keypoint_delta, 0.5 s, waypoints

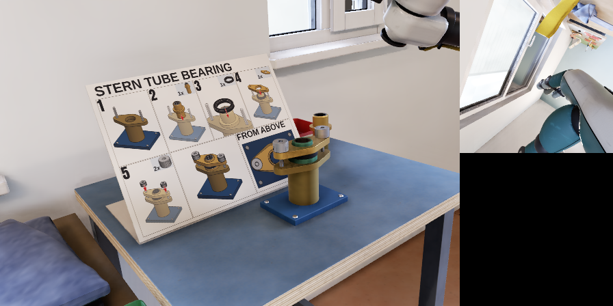R 74 -101 618, -59 -80 12, -80 56 -22, 96, tips 15 -12 123, 21 106 124, 4 106 125, -13 107 122, -28 104 102. Base. Camera 383, -3 34 94, 100 9 0

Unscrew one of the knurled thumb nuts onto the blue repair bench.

R506473533539723710526555647t500500500r500500500l500500500 B500500500
